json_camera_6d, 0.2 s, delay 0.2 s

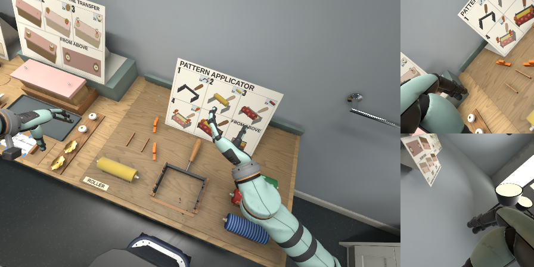R 73 -32 487, 19 -85 49, -87 -38 -32, 81, tips 13 -10 103, 18 89 104, 3 90 105. L -403 -1 541, -10 48 87, -39 78 -48, 81, tips 13 10 103, 18 -89 104, 3 -90 105. Base. Camera 793, 11 -48 -87
{"right": {"position": [0.073, -0.032, 0.487], "rotation": [-0.462, 0.362, 0.810, -0.866, -0.382, -0.324], "gripper": 0.081, "thumb": [0.013, -0.010, 0.103], "index": [0.018, 0.089, 0.104], "middle": [0.003, 0.090, 0.105]}, "left": {"position": [-0.403, -0.001, 0.541], "rotation": [0.913, 0.393, -0.108, -0.395, 0.784, -0.480], "gripper": 0.081, "thumb": [0.013, 0.010, 0.103], "index": [0.018, -0.089, 0.104], "middle": [0.003, -0.090, 0.105]}, "base": [0.000, 0.000, 0.000]}

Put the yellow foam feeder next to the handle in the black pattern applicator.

{"right": {"position": [0.160, 0.042, 0.595], "rotation": [-0.902, 0.274, 0.333, -0.348, -0.918, -0.189], "gripper": 0.081, "thumb": [0.013, -0.010, 0.103], "index": [0.018, 0.089, 0.104], "middle": [0.003, 0.089, 0.105]}, "left": {"position": [-0.402, 0.000, 0.541], "rotation": [0.913, 0.393, -0.108, -0.394, 0.784, -0.480], "gripper": 0.081, "thumb": [0.013, 0.010, 0.103], "index": [0.018, -0.089, 0.104], "middle": [0.003, -0.090, 0.105]}, "base": [0.000, 0.000, 0.000]}
